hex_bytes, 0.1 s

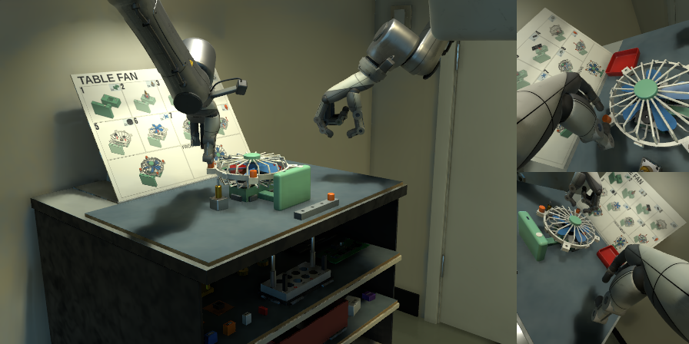R 179 228 1202, 0 100 0, -95 0 31, 16, tips 16 28 122, 18 73 124, 7 47 80, -11 44 71. L -106 258 1115, 0 100 0, 4 0 -100, 13, tips 16 -30 122, 18 -72 124, 7 -47 80, -11 -44 71. Camera 346, 0 25 97, 100 2 0

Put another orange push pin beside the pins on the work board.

800800800800800800D8F8008008008008008008008008008008008007F97FC817800800800DF8800800800800800800800800800800800800
